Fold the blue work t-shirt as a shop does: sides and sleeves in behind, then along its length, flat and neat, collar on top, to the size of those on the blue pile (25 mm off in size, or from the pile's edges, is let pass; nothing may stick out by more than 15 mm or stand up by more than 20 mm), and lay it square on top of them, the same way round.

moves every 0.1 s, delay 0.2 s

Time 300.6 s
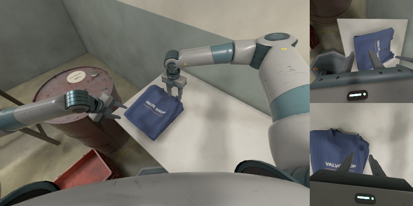C556 R532648361517598498578485439060e598557338 L453646331534588534555452569056e352589276 E495555

R510513513
R507509509
R504505504
hold
hold
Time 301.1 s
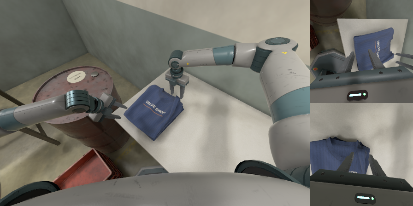C556 R536653368516599497576486436060e600560337 L453646331534588534555452569056e352589276 E495555

hold
R498502501495498496497
R497506502491496491493
R494508504487494488500
R493509504485493486497
R493509504485493486500
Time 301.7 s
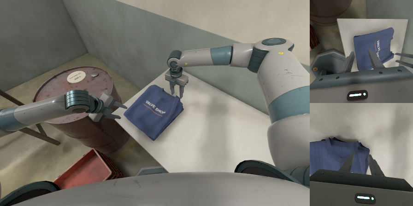C556 R536654369519598494576481438053e596561339 L453646331534588534555452569056e352589276 E495555

R494509504485492486500
R494508504485492486500
R495508504486493487500
R500511500490495491500
R505514496
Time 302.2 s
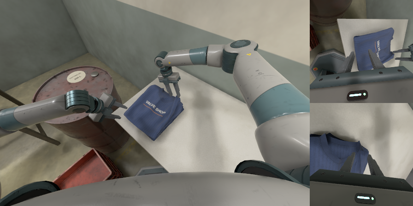C556 R534658371539589477576455452050e575566343 L453646331534588534555452569056e352589276 E495555

R510515494498498498500
R510515493
R509512494
R506509496
hold
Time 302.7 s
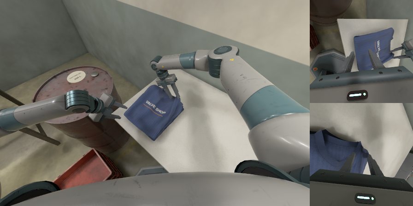C556 R535664371547583471574445461050e566571343 L453646331534588534555452569056e352589276 E495555

hold
R502501499500500500497
R502500499500500500490
hold
hold
